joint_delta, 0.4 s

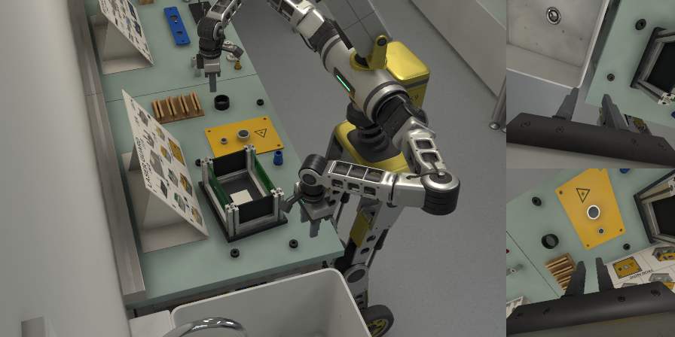R joints -47 118 51 111 -72 84 -121, 399 -301 213, 0 0 -100, 30 95 0, 20. L joints 125 70 -124 121 -80 84 46, 361 298 172, 0 0 -100, -2 -100 0, 44. Torso joints 476. Base. Camera 915 1217 1475, -28 -64 -72, -92 40 0

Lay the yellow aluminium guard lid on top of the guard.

R500501500500500501501500 L501502500501499500500500 B500500369
